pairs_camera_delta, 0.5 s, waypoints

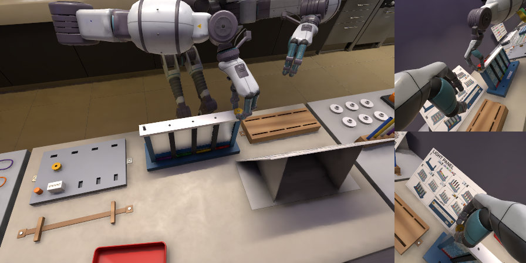R 144 -75 673, 0 64 77, 47 68 -57, 20, tips 21 36 153, 30 76 154, 6 76 155. L 340 -231 747, -19 89 43, 33 -35 88, 31, tips 21 -32 153, 30 -83 155, 6 -84 155. Camera 669, 2 -63 -78

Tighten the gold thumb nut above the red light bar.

R: position x=+2 y=-1 z=+0 rotation rx=-1.2 ry=+24.2 rz=+31.1 grip=-15 thumb thumb_x=+4 thumb_y=+15 thumb_z=-4 index index_x=-1 index_y=-10 index_z=-3 middle middle_x=+0 middle_y=-9 middle_z=-4 | L: position x=+0 y=-1 z=-1 rotation rx=-0.2 ry=+0.0 rz=+0.0 thumb thumb_x=+0 thumb_y=+0 thumb_z=+0 index index_x=+0 index_y=+0 index_z=+0 middle middle_x=+0 middle_y=+0 middle_z=+0
